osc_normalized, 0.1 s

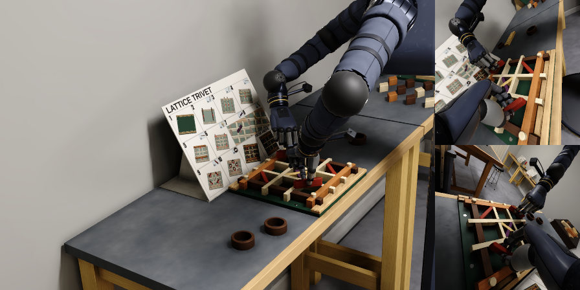R 359 12 65, -3 6 -100, -44 90 6, 7, tips 15 37 124, 24 59 125, 7 59 125, -11 43 56, -22 41 51. L 270 197 64, 2 -5 -100, -41 91 -6, 7, tips 15 -36 124, 24 -58 125, 6 -57 125, -10 -43 55, -22 -42 51. Base. Camera -2 1783 866, 29 -87 -39, -95 -29 -6

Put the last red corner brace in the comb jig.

[0.001, -0.005, -0.002, 0.000, 0.000, 0.000, 1.00, 0.000, 0.000, 0.000, 0.000, 0.000, 0.000, 0.000, 0.000, 0.000, 0.000, 0.000, 0.000, 0.000, 0.000, 0.000, 0.000, 0.000, 0.000, 0.000, 0.000, 0.000, 1.00, -0.006, 0.005, 0.000, 0.000, 0.000, 0.000, 0.000, 0.000, 0.000, 0.000, 0.000, 0.000, 0.000, 0.000, 0.000, 0.000, 0.000, 0.000]
